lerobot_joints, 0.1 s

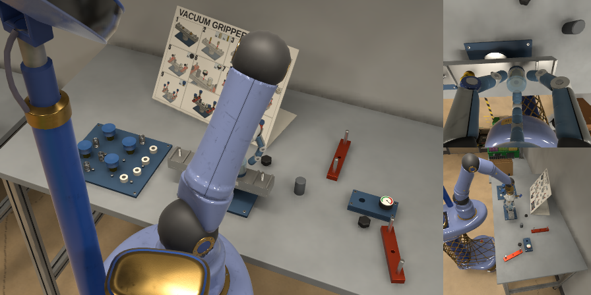R joints -132 -25 -134 122 -27 43 153, 429 -63 138, 0 0 -100, -74 -67 0, 39, tips 0 -28 146, 24 14 147, -24 14 147. Torso joints 572. Base. Camera -602 -137 1145, 73 9 -68, 13 -99 1
{"j1.pos": -131.6, "j2.pos": -25.4, "j3.pos": -134.5, "j4.pos": 122.4, "j5.pos": -27.3, "j6.pos": 42.6, "j7.pos": 153.1, "grip.pos": 28, "thumb_x.pos": 0.0, "thumb_y.pos": -27.6, "thumb_z.pos": 146.4, "index_x.pos": 23.7, "index_y.pos": 13.8, "index_z.pos": 146.9, "middle_x.pos": -23.9, "middle_y.pos": 14.0, "middle_z.pos": 146.6, "t1.pos": 572.4, "forward.pos": 0.0, "left.pos": 0.0, "turn_left.pos": 0.0}

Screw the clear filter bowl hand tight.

{"j1.pos": -128.6, "j2.pos": -26.7, "j3.pos": -130.7, "j4.pos": 122.4, "j5.pos": -30.0, "j6.pos": 43.5, "j7.pos": 141.6, "grip.pos": 28, "thumb_x.pos": 0.0, "thumb_y.pos": -27.7, "thumb_z.pos": 146.3, "index_x.pos": 23.6, "index_y.pos": 13.1, "index_z.pos": 146.6, "middle_x.pos": -24.2, "middle_y.pos": 14.3, "middle_z.pos": 147.1, "t1.pos": 572.4, "forward.pos": 0.0, "left.pos": 0.0, "turn_left.pos": 0.0}
